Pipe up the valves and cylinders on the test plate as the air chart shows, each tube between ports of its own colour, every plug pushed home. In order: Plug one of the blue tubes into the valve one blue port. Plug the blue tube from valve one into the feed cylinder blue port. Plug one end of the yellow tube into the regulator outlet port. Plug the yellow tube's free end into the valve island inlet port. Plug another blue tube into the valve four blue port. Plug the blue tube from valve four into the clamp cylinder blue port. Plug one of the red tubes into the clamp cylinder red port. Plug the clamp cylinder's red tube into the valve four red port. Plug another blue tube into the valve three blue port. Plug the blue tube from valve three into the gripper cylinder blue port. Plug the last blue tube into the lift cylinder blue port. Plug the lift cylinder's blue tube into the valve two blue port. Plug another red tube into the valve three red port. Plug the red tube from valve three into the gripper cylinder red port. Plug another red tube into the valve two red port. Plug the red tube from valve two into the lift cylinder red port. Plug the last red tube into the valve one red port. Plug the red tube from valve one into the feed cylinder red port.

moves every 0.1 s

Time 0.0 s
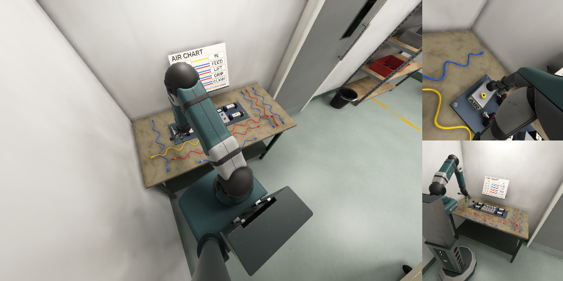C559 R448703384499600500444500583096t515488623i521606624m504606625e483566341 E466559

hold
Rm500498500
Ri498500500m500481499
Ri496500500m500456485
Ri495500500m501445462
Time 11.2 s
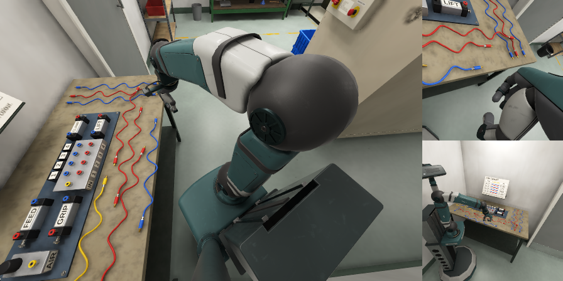C559 R463610353518596477441529576013t517527606i517567608m506544574e527528278 E466559

B500500425
B500500429
B500500434
B500500438
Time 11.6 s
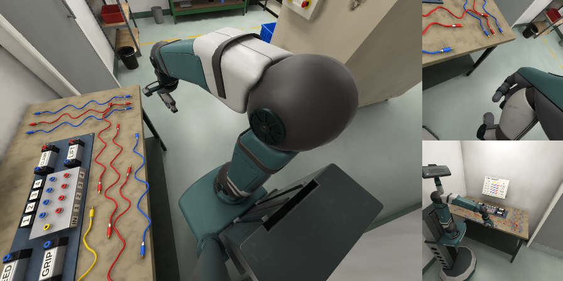C559 R463610353518596477441529576013t517527606i517567608m506544574e527528278 E466559

R500500500 B500500444
B500500449
B500500455
R500500500 B500500461
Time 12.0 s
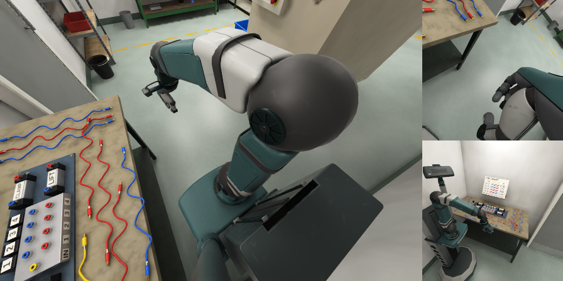C559 R463610353518596477441529576013t517527606i517567608m506544574e527528278 E466559

B500500467
B500500474
R500500500 B500500480
B500500487
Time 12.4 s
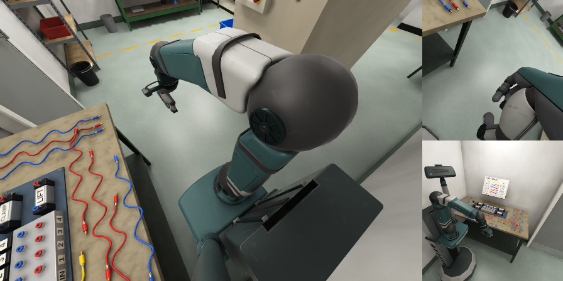C559 R463610353518596477441529576013t517527606i517567608m506544574e527528278 E466559

hold
R500500500 B504500499
B513500501
B525500501
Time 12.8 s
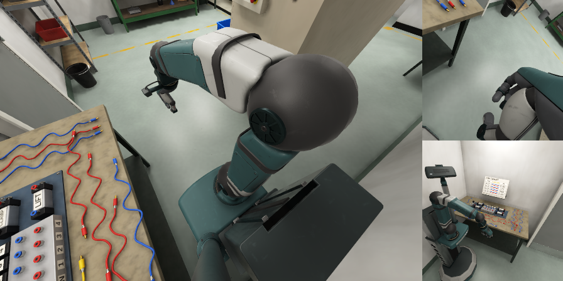C559 R463610353517596477441529576013t517527606i517567608m506544574e526528279 E466559

B536500500
B545500500
B554500500
B561500501
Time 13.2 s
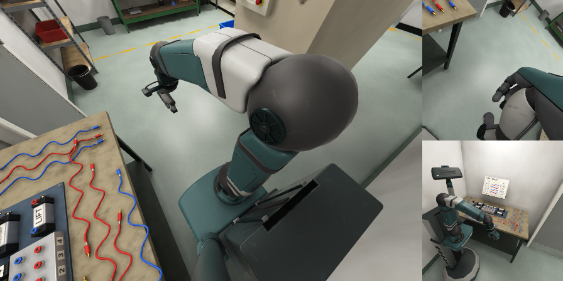C559 R463610353518596477441529576013t517527606i517567608m506544574e527528279 E466559

B566500500
B570500500
B572500500
B571500501
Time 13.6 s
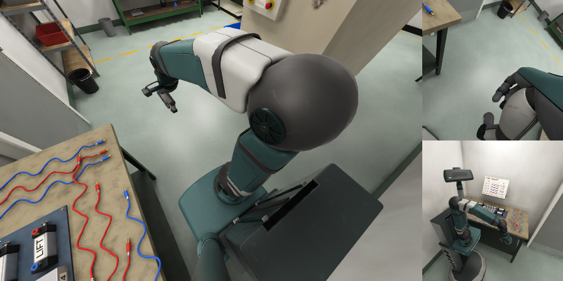C559 R463610353518596477441529576013t517527606i517567608m506544574e527528278 E466559

B568500500
B564500500
B558500500
B551500500
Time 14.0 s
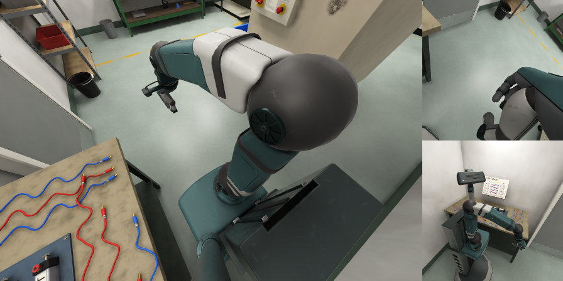C559 R463610353518596477441529576013t517527606i517567608m506544574e527528278 E466559

B541500500
B531500500
B520500500
B509500501
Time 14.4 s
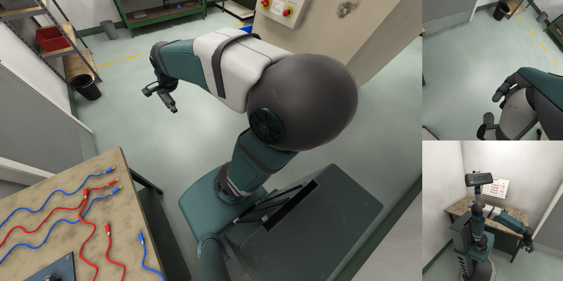C559 R463610353518596477441529576013t517527606i517567608m506544574e527528279 E466559

B501500504
B499500510
B499500517
B500500525
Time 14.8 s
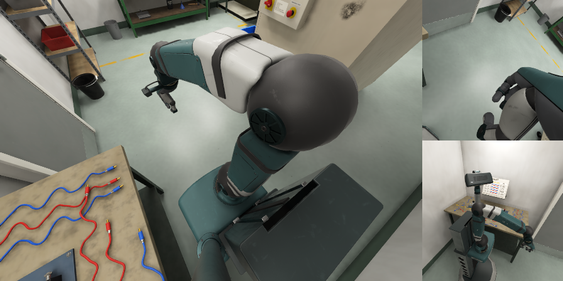C559 R463610353518596477441529576013t517527606i517567608m506544574e527528278 E466559

R499500499 B500500532
B500500540
B500500546
B500500553
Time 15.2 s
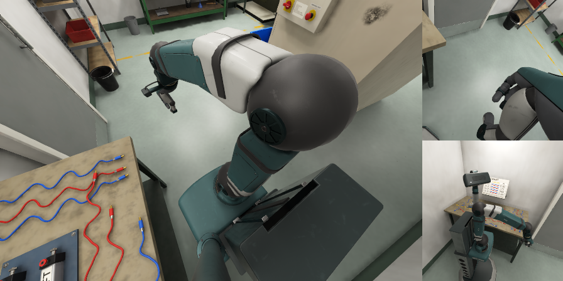C559 R463610352518596477441529575013t517527606i517567608m506544574e527528278 E466559

B500500558
B500500564
B500500569
B500500574
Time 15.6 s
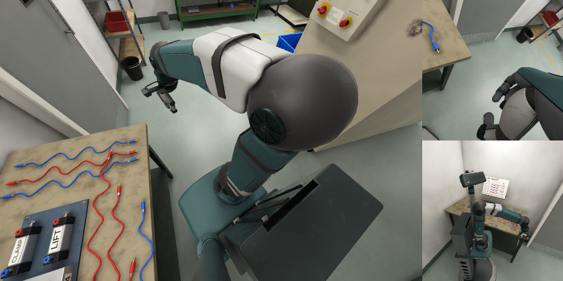C559 R463610352518596477441529575013t517527606i517567608m506544574e527528278 E466559

B500500577
B500500581
R499500499 B500500584
B500500587
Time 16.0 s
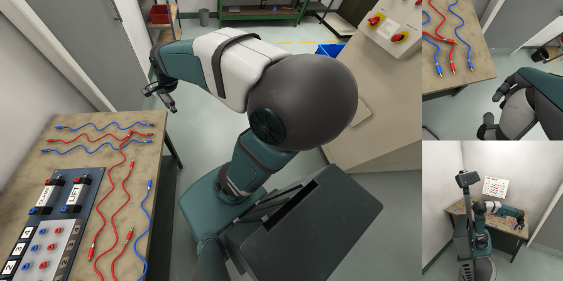C559 R463610352518596477441529575013t517527606i517567608m506544574e527528278 E466559

B500500588
B500500589
B500500590
R500500500 B500500590
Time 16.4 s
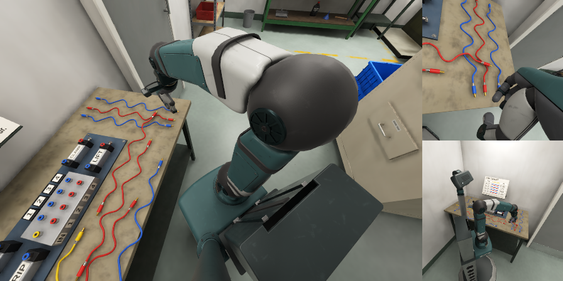C559 R463610352518596477441529575013t517527606i517567608m506544574e527528278 E466559

B500500589
B500500588
B500500586
B500500583
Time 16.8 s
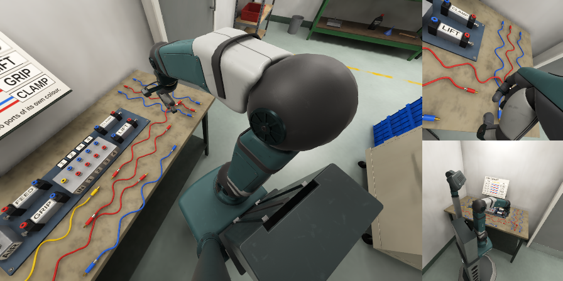C559 R463610352518596477441529575013t517527606i517567608m506544574e527528278 E466559

B500500579
B500500575
B500500571
R500500500 B500500566
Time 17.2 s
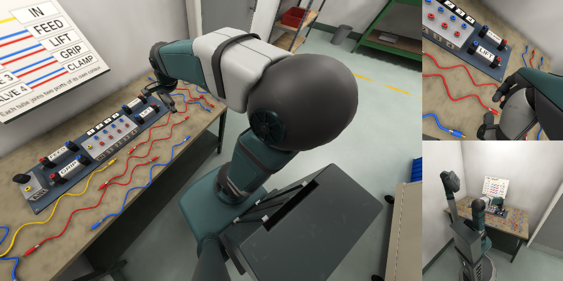C559 R463610352518596477441529575013t517527606i517567608m506544574e527528278 E466559

B500500561
B500500555
B500500549
B500500542
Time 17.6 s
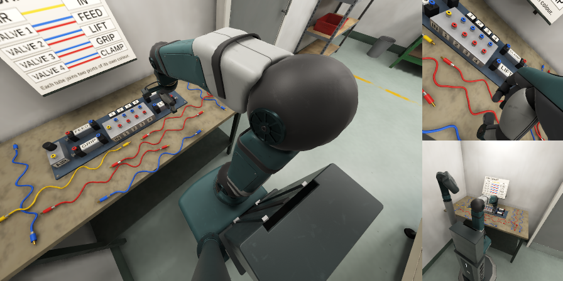C559 R463610352518596477441529575013t517527606i517567608m506544574e527528278 E466559

B500500535
R501500501 B500500528
B500500521
B500500513
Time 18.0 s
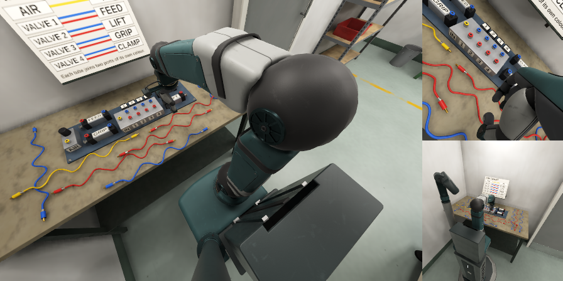C559 R463610353518596477441529576013t517527606i517567608m506544574e527528278 E466559

B500500506
hold
hold
E501500
E516495
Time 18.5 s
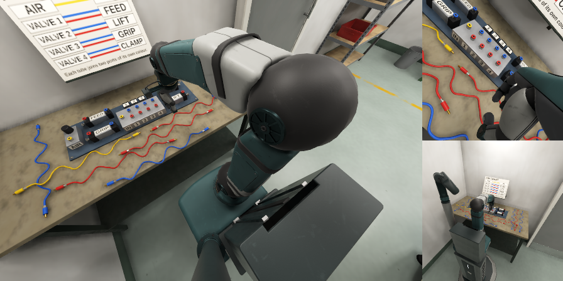C559 R463610353518596477441529576013t517527606i517567608m506544574e527528278 E466559

E545486
E578475
E603467
E609465
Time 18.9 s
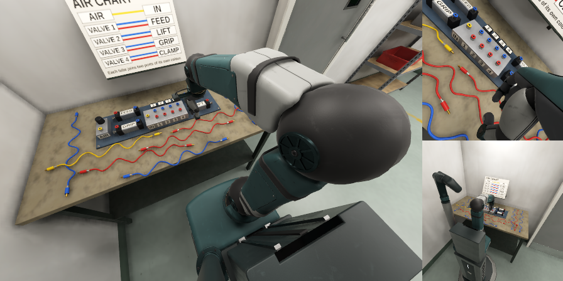C556 R486611357513596474457529585013t517527606i517567608m506544574e535529272 E477556

E593471
E561481
hold
hold
